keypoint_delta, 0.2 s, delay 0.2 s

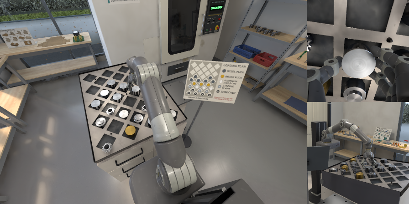R -161 700 799, -5 99 10, -97 -7 22, 68, tips 0 -45 176, 30 35 178, 0 47 179, -30 35 177. Base. Head -27 48. Camera 798, 0 74 67, 100 0 0

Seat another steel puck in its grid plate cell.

R503511492486500505514501498t500530492i500488497m500479497r500488497 B500500500
